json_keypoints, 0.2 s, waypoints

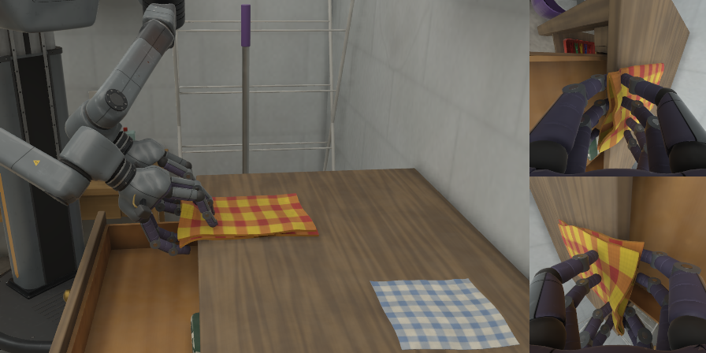R 733 -143 782, 42 59 -69, -48 -50 -72, 61, tips 23 -40 176, 22 40 176, -22 40 176, -22 -40 176. L 648 -76 800, 47 56 -68, 44 52 73, 1, tips 22 12 176, 22 -8 177, -22 -9 177, -22 13 177. Camera 1467 -866 1314, -57 73 -38, 79 62 1
{"right": {"points": [682.5, -213.9, 864.7, 752.1, -123.1, 810.5, 713.2, -163.5, 752.7], "thumb": [22.5, -39.5, 175.6], "index": [22.1, 40.2, 176.1], "middle": [-22.1, 40.4, 175.8], "ring": [-22.1, -39.6, 175.7]}, "left": {"points": [591.1, -142.6, 881.7, 652.4, -70.4, 807.2, 643.2, -81.4, 791.9], "thumb": [21.8, 11.7, 176.4], "index": [22.1, -8.5, 176.8], "middle": [-22.1, -8.5, 177.0], "ring": [-22.1, 12.6, 177.1]}}

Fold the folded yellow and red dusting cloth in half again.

{"right": {"points": [683.9, -205.0, 866.6, 755.1, -115.5, 812.3, 717.8, -157.2, 754.4], "thumb": [22.5, -39.3, 175.6], "index": [22.1, 39.8, 176.0], "middle": [-22.1, 40.5, 175.7], "ring": [-22.1, -39.8, 175.7]}, "left": {"points": [591.1, -142.4, 881.7, 652.2, -70.5, 806.9, 643.4, -80.9, 792.3], "thumb": [21.9, -24.1, 155.0], "index": [22.1, 41.2, 140.3], "middle": [-22.1, 41.9, 140.4], "ring": [-22.1, -38.7, 141.4]}}
